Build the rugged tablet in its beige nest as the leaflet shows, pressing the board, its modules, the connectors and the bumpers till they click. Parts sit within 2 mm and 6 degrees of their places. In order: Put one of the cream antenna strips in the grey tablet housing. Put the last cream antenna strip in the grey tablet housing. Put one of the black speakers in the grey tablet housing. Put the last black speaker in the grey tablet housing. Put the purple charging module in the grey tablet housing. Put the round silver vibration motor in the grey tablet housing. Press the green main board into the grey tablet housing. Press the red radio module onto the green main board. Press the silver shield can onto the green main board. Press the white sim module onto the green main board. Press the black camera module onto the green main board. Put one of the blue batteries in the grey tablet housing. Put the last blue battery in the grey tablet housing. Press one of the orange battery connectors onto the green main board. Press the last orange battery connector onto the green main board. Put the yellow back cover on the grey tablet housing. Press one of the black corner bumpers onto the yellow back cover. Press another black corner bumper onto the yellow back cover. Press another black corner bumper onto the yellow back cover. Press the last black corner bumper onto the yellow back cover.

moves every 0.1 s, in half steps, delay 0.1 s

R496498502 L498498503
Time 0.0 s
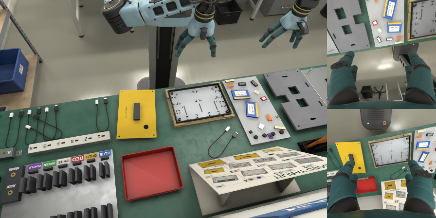C559 R537627389500600500600500505112t519434631i519566631m481566631r481434631e469605403 L629637417500600500400500495112t519566631i519434631m481434631r481566631e630582493

R496494502 L498494503
R498484503e502484501 L496484502e501486498
R499468502e502468501 L497468501e502468497
R499452502e502452501 L497450501e502452497
R496438502e503442502 L498436503e501446498
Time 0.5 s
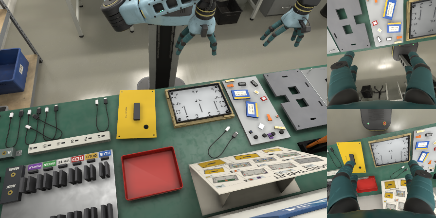C559 R537624389500600500600500504112t519434631i519566631m481566631r481434631e469602403 L629634417500600500400500495112t519566631i519434631m481434631r481566631e630580493

R496436502e503442502 L498434503e501446498
R498436503e503442502 L498436503e501446498
R498442503e503444502 L497442501e501446498
R499446502e502448501 L497446501e501448498
R497448501e502448501 L497448501e501448498
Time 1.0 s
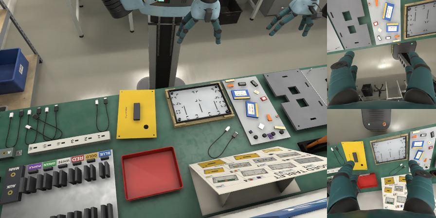C559 R537611389500600500600500504112t519434631i519566631m481566631r481434631e470590403 L629621417500600500400500495112t519566631i519434631m481434631r481566631e630568493

R496448502e502448501 L498448503e501448498
R496448502e500448500 L498448503e501448498
R498448503e500448500 L498448503e501448498
R498456503e501452498 L496454502e501450498
R498468503e499464497 L496468502e502458497
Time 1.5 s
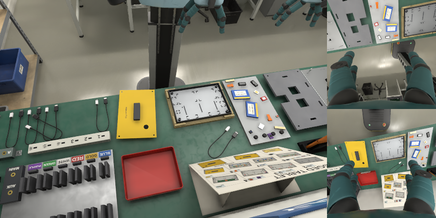C559 R537600389500600500600500504112t519434631i519566631m481566631r481434631e469579403 L629610417500600500400500495112t519566631i519434631m481434631r481566631e629557493

hold
hold
L499496502
hold
hold
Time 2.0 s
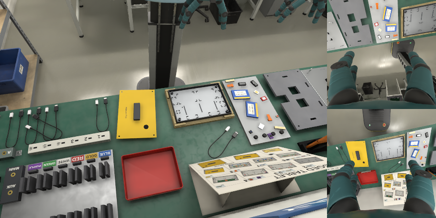C559 R537597389500600500600500504112t519434631i519566631m481566631r481434631e469575403 L629607417500600501400500495112t519566631i519434631m481434631r481566631e630552493

hold
hold
B506502505
B518506514
B530511523
B539514530
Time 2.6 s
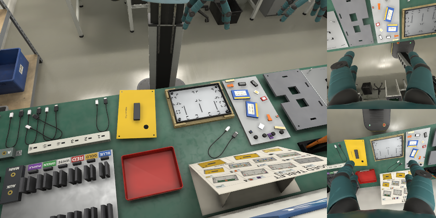C559 R541597386500600500600500507112t519434631i519566631m481566631r481434631e472575399 L633606417500600500400500493112t519566631i519434631m481434631r481566631e631552492

B544516534
B544516534
B540515531
B531511525
B519507516
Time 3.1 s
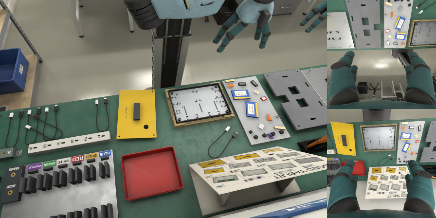C559 R565598366500600501598500519112t519434631i519566631m481566631r481434631e493575373 L652607407500600501402500481112t519566631i519434631m481434631r481566631e639552485

R489496510
L490494508
hold
hold
hold
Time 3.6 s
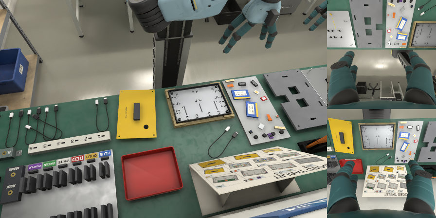C559 R567597366500600500598500521112t519434631i519566631m481566631r481434631e498575367 L653606409500600500402500479112t519566631i519434631m481434631r481566631e641552484

hold
hold
hold
hold
hold
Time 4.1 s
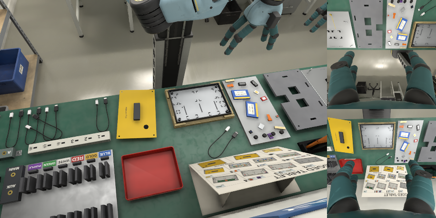C559 R568597365500600500598500521112t519434631i519566631m481566631r481434631e498575367 L654607408500600501402500479112t519566631i519434631m481434631r481566631e641552483

hold
hold
hold
R487508495e489496496 L496514495498502499500t500499500i500501500m500501500r500499500
R475518488e468494491 L495532485498504499500t500495500i500505500m500505500r500495500
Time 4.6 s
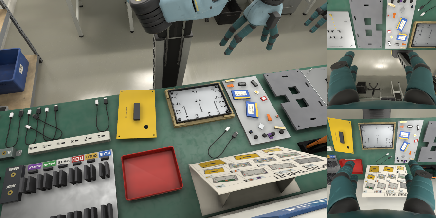C559 R568597365500600500598500521112t519434631i519566631m481566631r481434631e498575367 L654607408500600500402500479112t519566631i519434631m481434631r481566631e641552483

R460534474e451492485 L494556471497506498500
R448546463e433490484 L492574458496508500500t500496501i500506502m500506502r500494502
R433560449e419484485 L492592447494510499500t500484503i500525504m500525504r500475504
R420572442e408486488 L490606441494512499500t500490500i500510500m500510500r500491500
R412578437e404502490 L491612437492512498500t500492499i500506498m500506498r500494498
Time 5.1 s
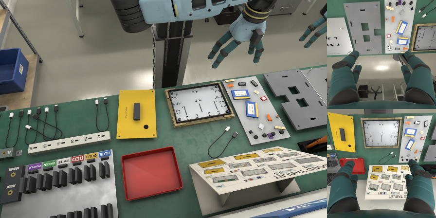C559 R558607357500600500598500521112t519434631i519566631m481566631r481434631e487573364 L653621400500600498401500484088t519554633i519449634m481449634r481551634e646555478

R406580438 L490614434491512499500t500495498i500501497m500501497r500499497
R404580439 L491612432489514498500t500491499i500506498m500506498r500494498
R403580441 L490612429489514498500t500490499i500510499m500510499r500490499
R401580444 L493610429489514498500t500490500i500511500m500511500r500489500e524718451
R398582449 L494610427489512498500t500493500i500511500m500511500r500489500e499732451
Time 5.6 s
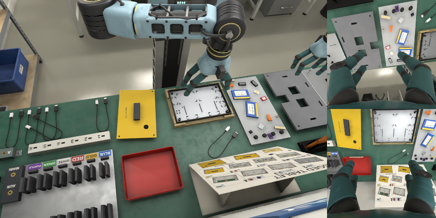C559 R539624344500600500598500521112t519434631i519566631m481566631r481434631e467577363 L652645385500600494400500495067t519541631i519458631m481458631r481543631e656574465

R395580455 L492610423489512498500t500481497i500528495m500528495r500472495
R390580461 L486606417489516498500t500495499i500508499m500508499r500492499
R387580467 L483602411490518497500t500503500i500496500m500496500r500504500
R383578474e420528534 L485598408488518497500
R383576482e424524539 L487592404488518497500t500505501
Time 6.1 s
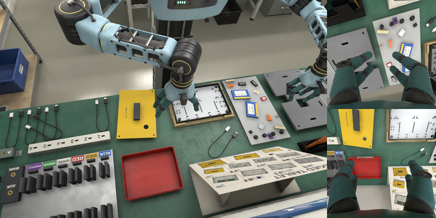C559 R517641334500600500598500521112t519434631i519566631m481566631r481434631e449586366 L651668368498599487400499505046t519533630i519470630m481470630r481530630e653612453

R382574491e424520543 L488584402488520497500
R381570502 L490576411488518497500
R377570509 L491572425489516498500
R376564518 L493564452
R375562527 L495554476
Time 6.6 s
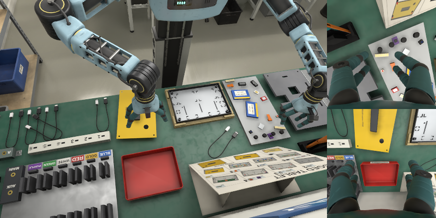C559 R492657333500600500598500521112t519434631i519566631m481566631r481434631e432591376 L649686349495598481402499518055t519536631i519465631m481465631r481535631e643625437

R378556535 L500536493
R376552541
R378546547
R377542551
R384536552
